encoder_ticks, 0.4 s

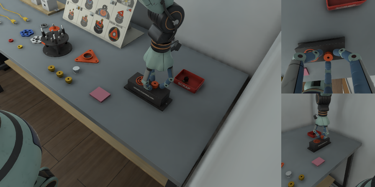R joints 16 38 100 2 37 104, 495 -145 73, 1 0 -100, -53 -85 0, 33, tips 0 -25 146, 22 12 147, -21 12 146. Torso joints 321. Base. Camera 65 -444 565, 53 44 -73, 69 -72 7
2233,2478,3191,2071,2474,3231,33,0,-25,146,22,12,147,-21,12,146,321,0,0,2048

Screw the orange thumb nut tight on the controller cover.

2233,2481,3184,2070,2484,2652,34,0,-25,146,22,12,146,-22,13,146,321,0,0,2048
